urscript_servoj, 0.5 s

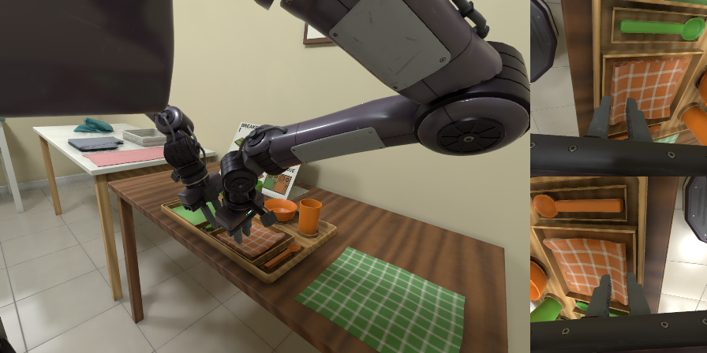R joints 53 44 -102 116 -34 -52 50, 359 -66 77, 37 19 -91, -92 16 -34, 19. L joints 68 35 -115 111 -32 -37 44, 374 24 79, 29 -31 -91, 93 -16 34, 19. Torso joints 842. Base. Camera -95 -384 415, 82 48 -31, 52 -85 7
servoj([0.9238, 0.7670, -1.7738, 2.0291, -0.5862, -0.9044, 0.8791]) # right
rq_move(212) # right
servoj([1.1923, 0.6157, -2.0018, 1.9431, -0.5524, -0.6487, 0.7645]) # left
rq_move(212) # left
set_torso([0.842])
set_base([0.000, 0.000, 0.0000])

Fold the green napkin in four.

servoj([0.9573, 0.7629, -1.6039, 2.0613, -0.9636, -0.7459, 1.1399]) # right
servoj([1.2548, 0.6004, -1.8888, 1.9530, -0.8203, -0.4951, 0.9486]) # left
set_base([0.000, 0.000, -0.0002])
